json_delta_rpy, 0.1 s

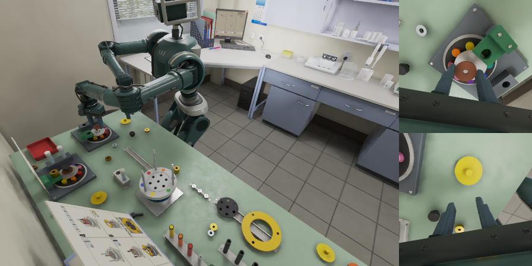R 321 50 75, 0 0 -100, -52 -86 0, 39. L 495 110 85, 0 1 -100, 80 -59 0, 39. Base. Camera 387 1051 739, -36 -69 -63, -91 41 7

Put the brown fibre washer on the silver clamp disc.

{"right": {"position": {"x": -3.0, "y": 3.4, "z": -2.1}, "rotation": {"roll": 0.2, "pitch": 0.1, "yaw": 0.1}, "grip": 0.42}, "left": {"position": {"x": 1.9, "y": -2.9, "z": -1.5}, "rotation": {"roll": 0.0, "pitch": 0.1, "yaw": -0.9}, "grip": 0.30}}
